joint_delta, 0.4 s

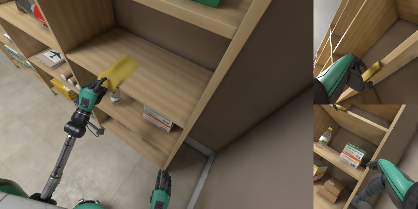R joints -10 20 -17 123 -58 -4 72, 478 -86 577, 64 33 -69, 69 16 71, 96, tips 15 -12 123, 21 106 124, 4 106 125, -13 107 122, -28 104 102. L joints 19 3 13 127 4 -6 -1, 627 324 868, 96 20 -18, -18 0 -98, 29, tips 15 -16 125, 15 -77 126, 6 -43 74, -10 -40 66, -21 -39 59. Torso joints 59. Camera 357 -83 1385, 51 26 -82, 55 -83 8

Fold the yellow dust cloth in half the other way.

Rt500500500i500500500m500500500r500500500l500500500 L512501498488499498499501t501500500m500500500r500500499l500500500
